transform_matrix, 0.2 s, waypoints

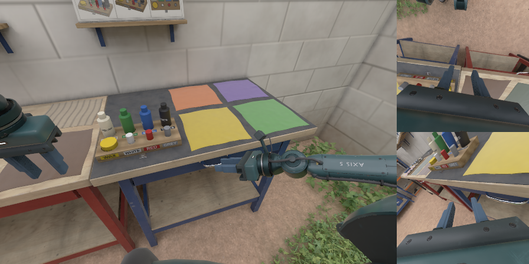R 433 -206 854, 58 69 -43, 62 -72 -30, 39. L 416 206 1005, 8 -1 -100, 9 100 0, 41. Base. Head -17 39. Camera 111 -26 1286, 74 -23 -63, -30 -95 0
right matrix: 0.519 0.625 0.584 0.433 0.093 -0.720 0.688 -0.206 0.850 -0.303 -0.431 0.854; gripper: 0.039
left matrix: -0.993 0.085 0.083 0.416 0.085 0.996 -0.008 0.206 -0.084 -0.001 -0.996 1.005; gripper: 0.041
base: 0.000 0.000 0.000
head: -0.302 0.682

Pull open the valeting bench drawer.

right matrix: 0.588 0.367 0.721 0.446 -0.264 -0.755 0.600 -0.202 0.764 -0.543 -0.347 0.841
left matrix: -0.993 0.085 0.083 0.416 0.084 0.996 -0.009 0.206 -0.083 -0.002 -0.997 1.004
